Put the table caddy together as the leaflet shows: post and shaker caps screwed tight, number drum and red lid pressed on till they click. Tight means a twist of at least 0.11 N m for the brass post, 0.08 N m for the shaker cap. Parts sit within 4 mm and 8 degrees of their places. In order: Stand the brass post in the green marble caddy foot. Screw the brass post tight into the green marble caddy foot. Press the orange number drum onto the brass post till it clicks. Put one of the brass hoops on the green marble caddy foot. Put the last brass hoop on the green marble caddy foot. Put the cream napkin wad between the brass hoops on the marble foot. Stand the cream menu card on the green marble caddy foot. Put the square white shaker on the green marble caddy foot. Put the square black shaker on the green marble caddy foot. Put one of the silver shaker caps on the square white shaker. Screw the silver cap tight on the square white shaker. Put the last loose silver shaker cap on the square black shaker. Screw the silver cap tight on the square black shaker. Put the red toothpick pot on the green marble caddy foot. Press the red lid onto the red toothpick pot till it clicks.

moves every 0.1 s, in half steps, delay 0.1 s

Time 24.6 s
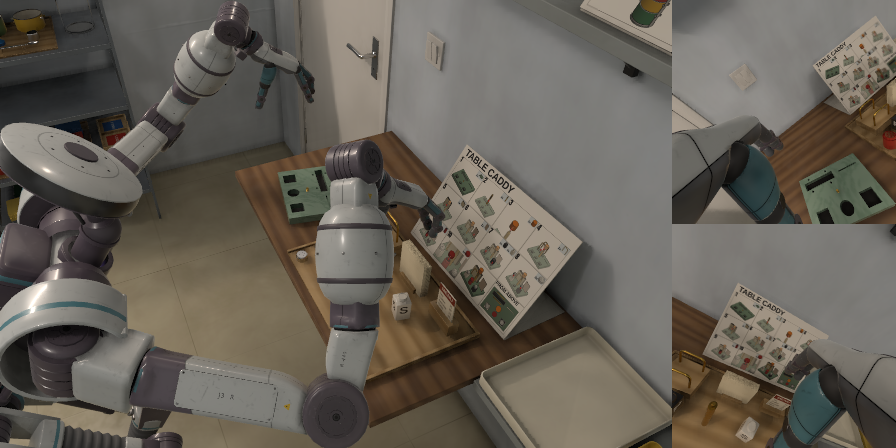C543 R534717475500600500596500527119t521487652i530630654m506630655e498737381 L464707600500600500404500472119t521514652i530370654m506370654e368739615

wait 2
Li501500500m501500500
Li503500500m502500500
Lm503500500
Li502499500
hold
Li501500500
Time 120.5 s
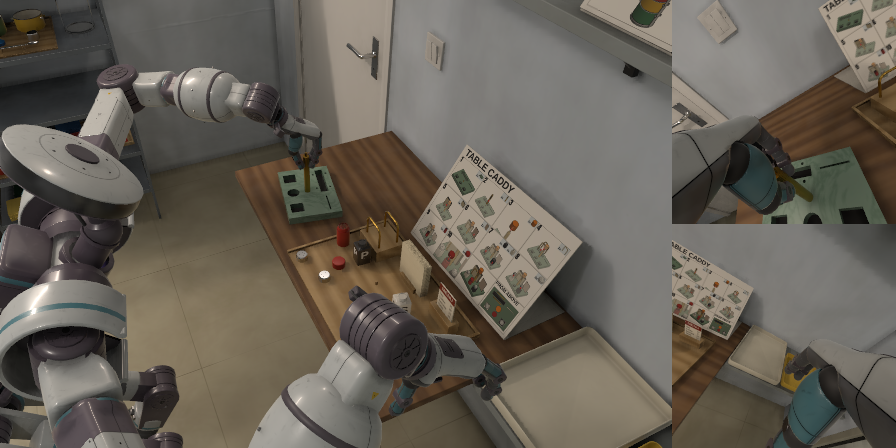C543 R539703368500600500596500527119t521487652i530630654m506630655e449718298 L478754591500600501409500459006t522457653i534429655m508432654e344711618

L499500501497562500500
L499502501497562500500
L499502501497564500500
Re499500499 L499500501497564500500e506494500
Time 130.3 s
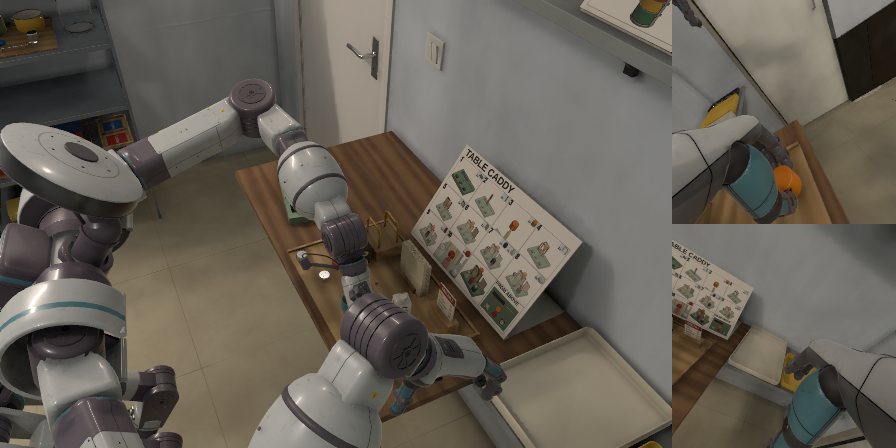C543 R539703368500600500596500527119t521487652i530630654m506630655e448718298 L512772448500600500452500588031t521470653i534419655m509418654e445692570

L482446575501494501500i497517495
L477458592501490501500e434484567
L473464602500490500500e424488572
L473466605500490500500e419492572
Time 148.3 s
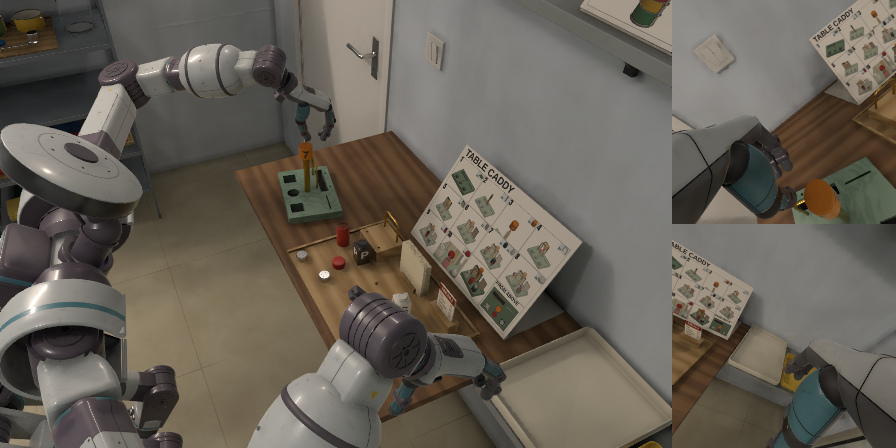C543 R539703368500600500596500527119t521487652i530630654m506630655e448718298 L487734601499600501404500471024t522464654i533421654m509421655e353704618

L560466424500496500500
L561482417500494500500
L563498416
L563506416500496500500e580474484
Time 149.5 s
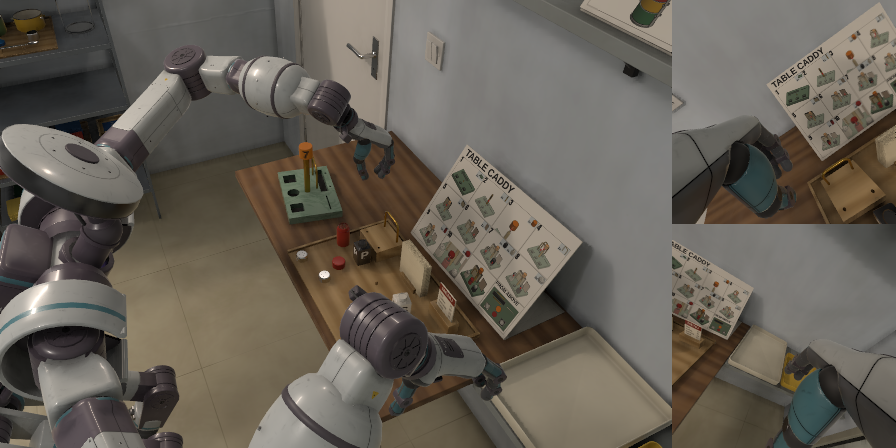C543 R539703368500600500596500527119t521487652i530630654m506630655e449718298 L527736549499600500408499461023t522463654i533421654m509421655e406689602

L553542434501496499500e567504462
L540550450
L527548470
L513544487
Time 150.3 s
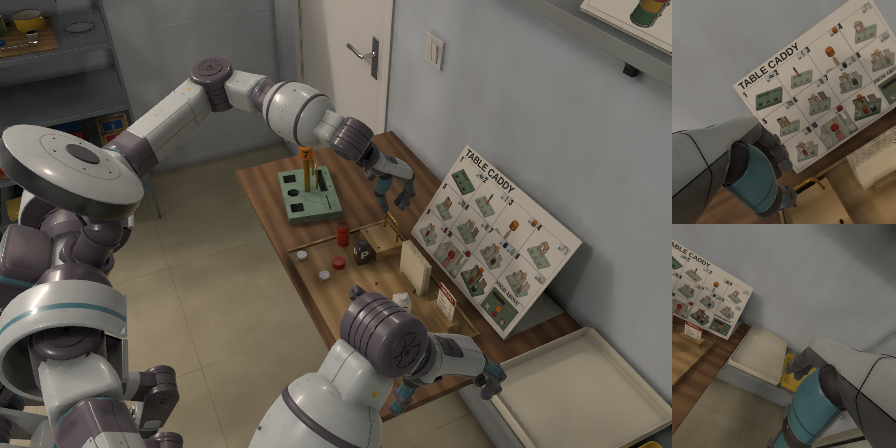C543 R539703368500600500596500527119t521487652i530630654m506630655e449718298 L537750537500600500409500459023t522463654i533421654m509421655e419693595

L500504500499498499500
L500522500
L500542500e501510501
L501546499
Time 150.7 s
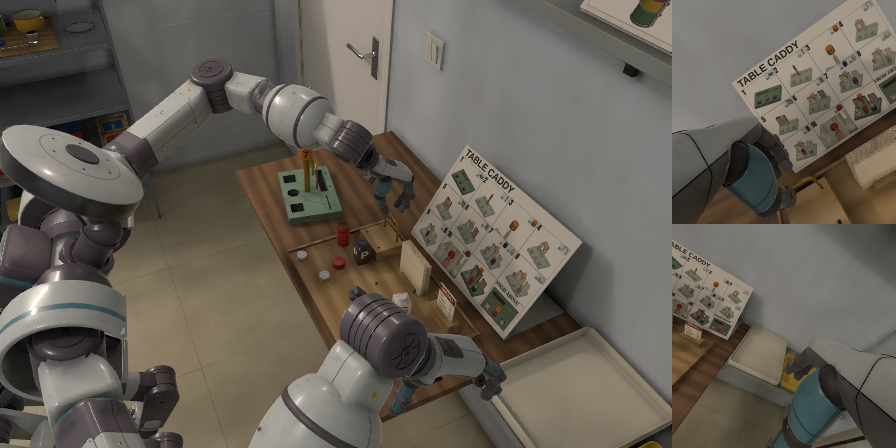C543 R539703368500600500596500527119t521487652i530630654m506630655e449718298 L537754537500600500409500459023t522463654i533421654m509421655e419694595

L500536497
L499522499
hold
hold
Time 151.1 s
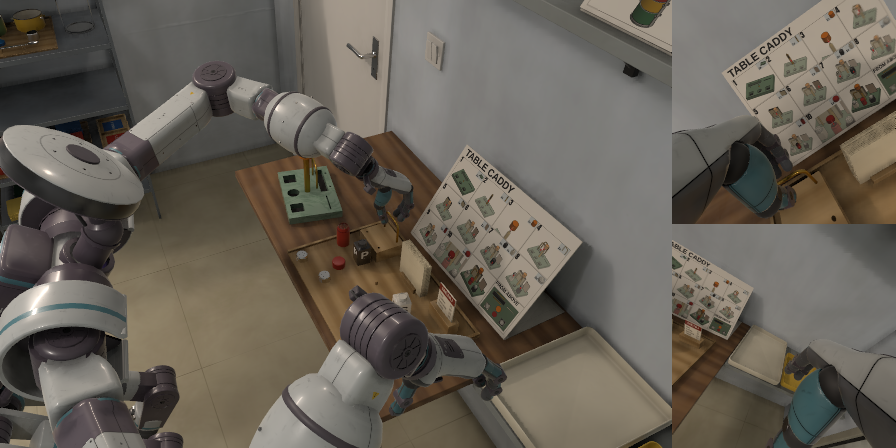C543 R539703368500600500596500527119t521487652i530630654m506630655e449718298 L537759537500600500409500459023t522463654i533421654m509421655e420696596

hold
Lt500497499i500501500m500503499
Lt500494499i500504500m500506499
hold
Li500504500m500505500
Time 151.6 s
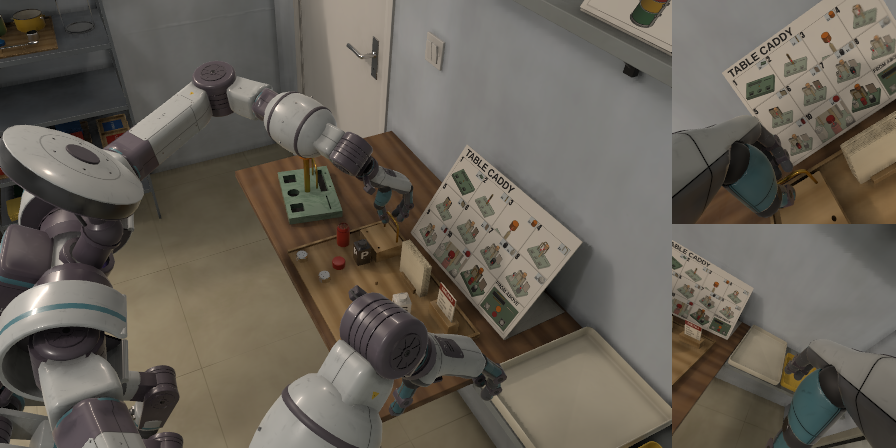C543 R539703368500600500596500527119t521487652i530630654m506630655e449718298 L537759537500600500409500459014t522458653i533424654m509426654e420696596

Lt499497500i500504500m500504500
Li500504500m500504500
Lt500497500i500504500m500505500
Lt500497500i500504500m500504500
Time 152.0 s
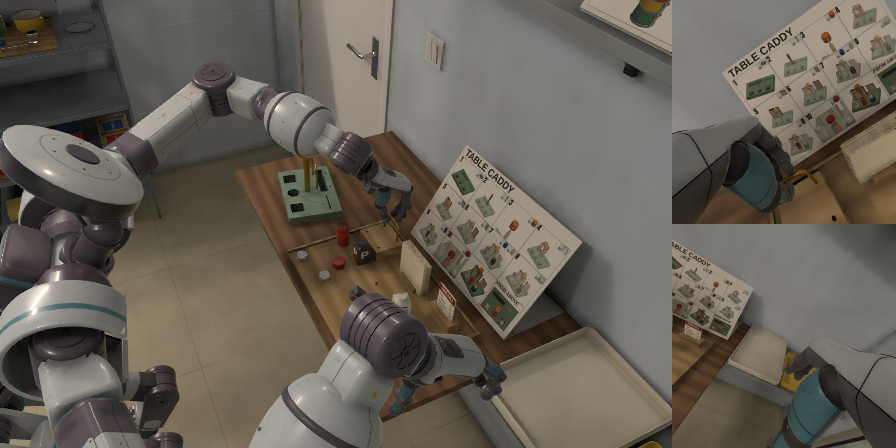C543 R539703368500600500596500527119t521487652i530630654m506630655e449718298 L537759537500600500409500459006t521456653i533428654m509430654e420696596

Lt500497500i500504500m500499500
Lt500502500i500505500m500499500
Li500505500
Lt500497499i500501499m500503499
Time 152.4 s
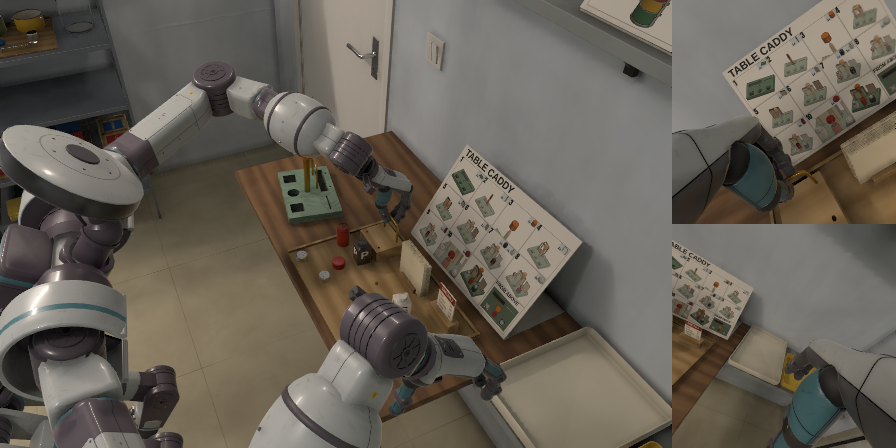C543 R539703368500600500596500527119t521487652i530630654m506630655e449718298 L537759537500600500409500459005t521457653i534432655m509430655e420696596

Lt501492498i499501498m500504498
Lt501490498i499502498m499505498
Lt501492498i499503499
L500496500i499504499
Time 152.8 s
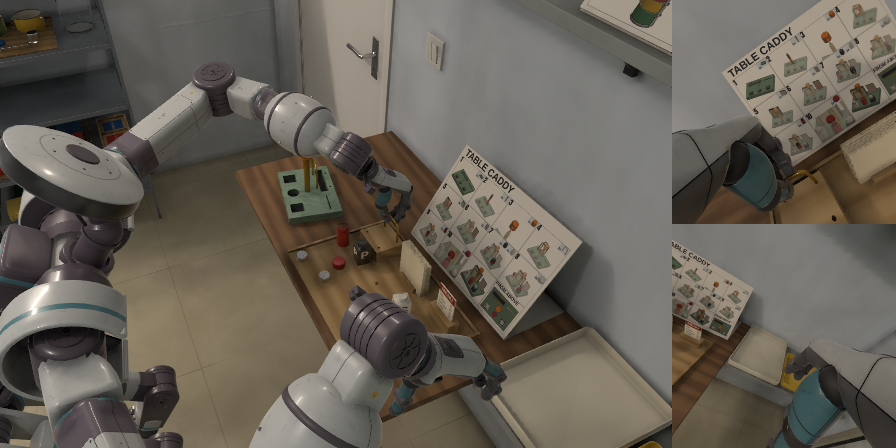C543 R539703368500600500596500527119t521487652i530630654m506630655e449718298 L537759537500600500409500459002t521454653i533431654m509432654e420696596

L501482499
L501464499
L501442496
L497428500e497468494
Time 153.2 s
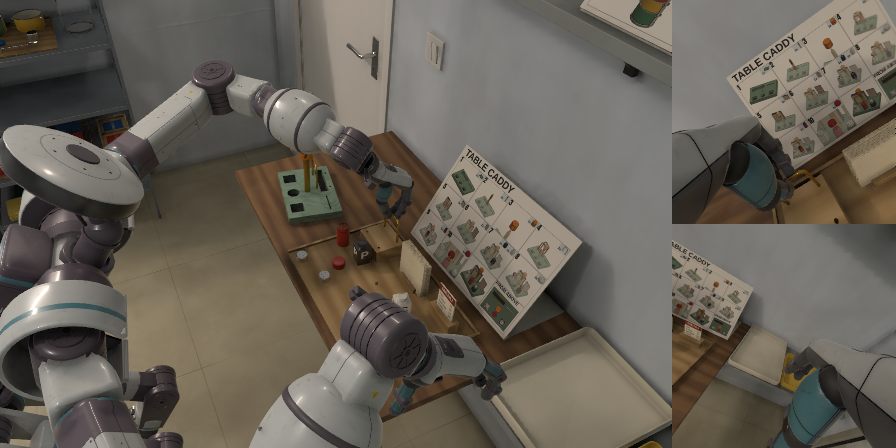C543 R539703368500600500596500527119t521487652i530630654m506630655e449718298 L538752536500600500409500459002t521454653i533432654m509432654e420694595

L487424519500502500500e476464507
L474430541500504500500e456474522
L458448568500506500500e437490536
L447464585500506500500e423504545
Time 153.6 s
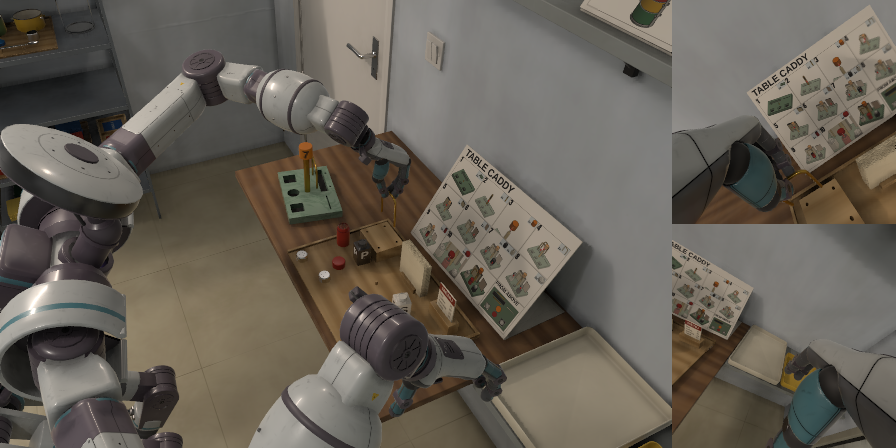C543 R539704368500600500596500527119t521487652i530630654m506630655e448718298 L532738544501600500408501461002t521454653i533432654m509432654e411689599

L444482591499508501500e416512546
L443494590499508501500e416520543
L442498588500508500500t500493498e413522541
L439498588500508500500e411522536
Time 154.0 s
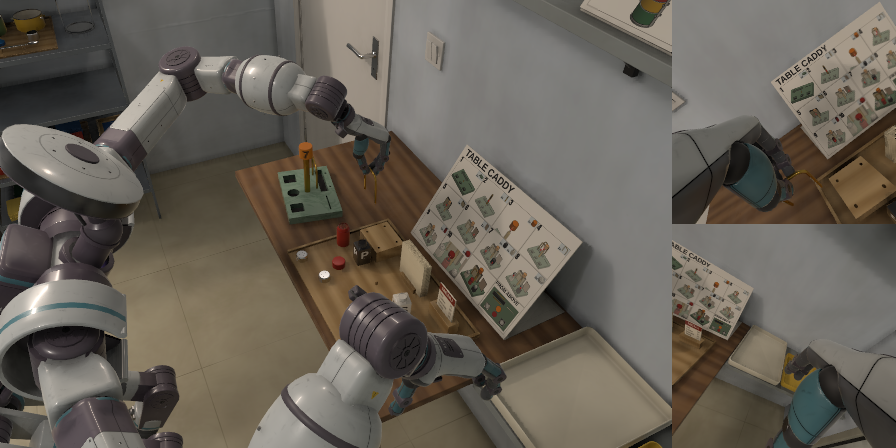C543 R539703368500600500596500527119t521487652i530630654m506630655e449718298 L520736564501600500406501467002t521454653i533432654m509432654e392692609

L439496588500508500500e414522531
L440494587500508503500e420520525
L446494587500508503500e424522521
L449498587500506500500e424524518
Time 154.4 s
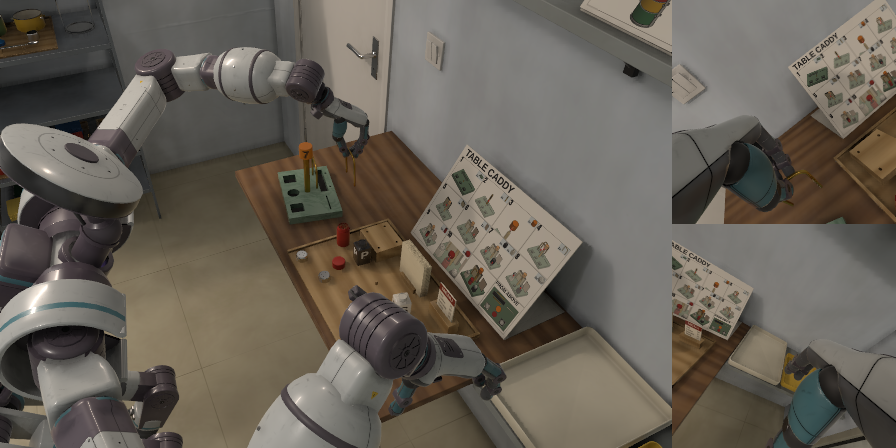C543 R539703368500600500596500527119t521487652i530630654m506630655e448718298 L507734583500600500404500473002t521454653i533432654m509432654e374697615

L449506590500506500500e427526515
L450514588499508501500e432528512
L457532575499506501500e445524508
L467544557500504500500
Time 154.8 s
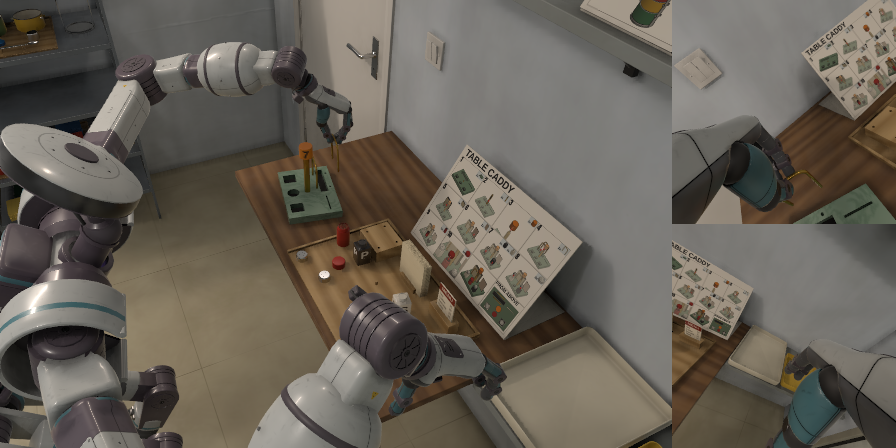C543 R539703368500600500596500527119t521487652i530630654m506630655e448718298 L497738601500600500403500477002t521454653i533432654m509432654e360703618

L481546531
L492540511
L500524500
L501508499
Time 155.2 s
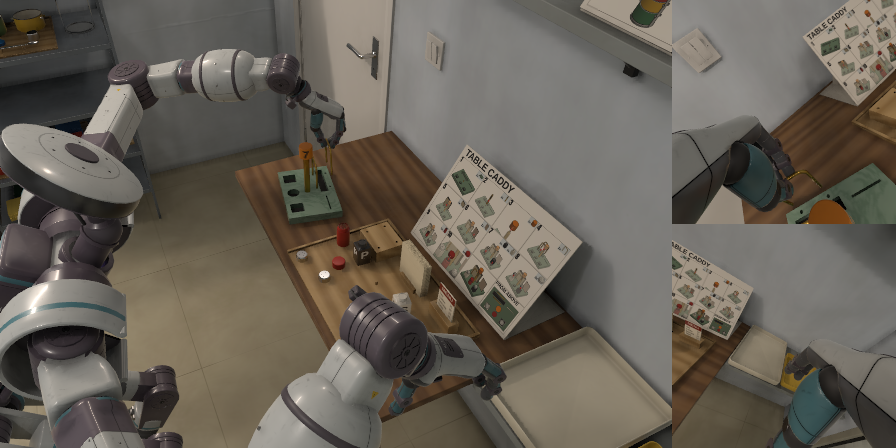C543 R539703368500600500596500527119t521487652i530630654m506630655e448718298 L494746605501600500402500478002t521454653i533432654m509432654e356706618

hold
hold
L500514500501504504500
L503528500501506507500
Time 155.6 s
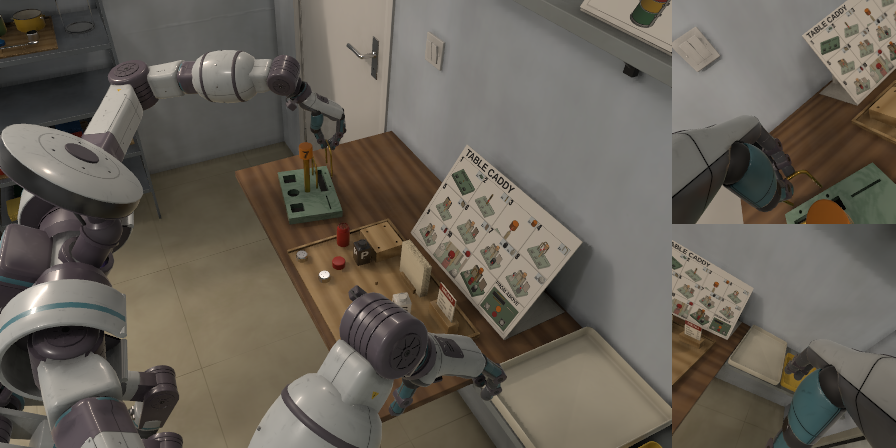C543 R539703368500600500596500527119t521487652i530630654m506630655e449718298 L494747605500600500402500479002t521454653i533432654m509432654e356706618

L501536499t499493498i500503499
L499532499
L496524501
L497516500
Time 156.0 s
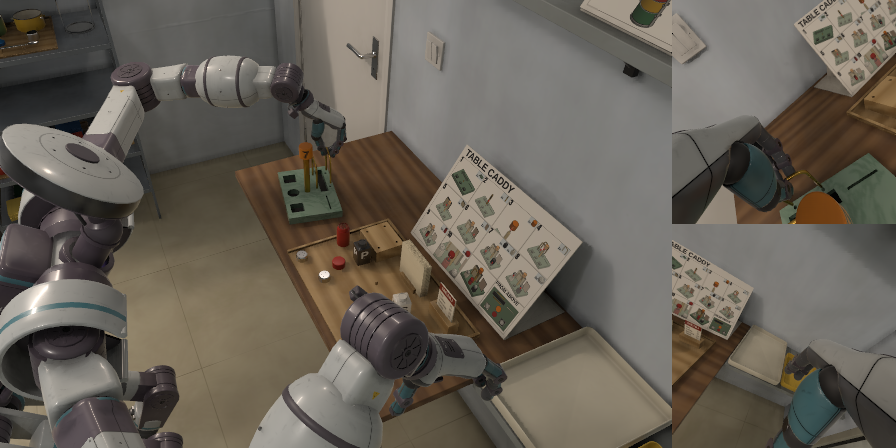C543 R539703368500600500596500527119t521487652i530630654m506630655e449718298 L494754605497600500402497481002t521454653i534432654m509432654e357708618

L497512500
L500512500
L500514500
L500514500
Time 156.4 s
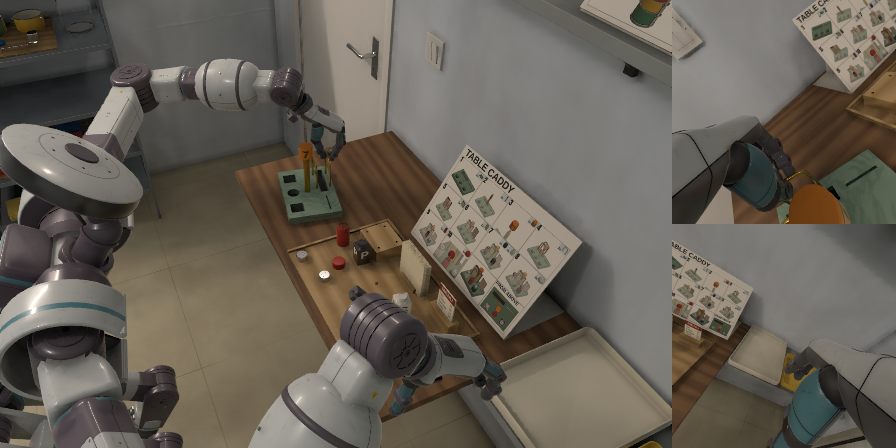C543 R539703368500600500596500527119t521487652i530630654m506630655e449718298 L494757605497600500402498481002t521454653i534432654m509432654e356709618

L499512501
L499508501
L499506501
L501504501
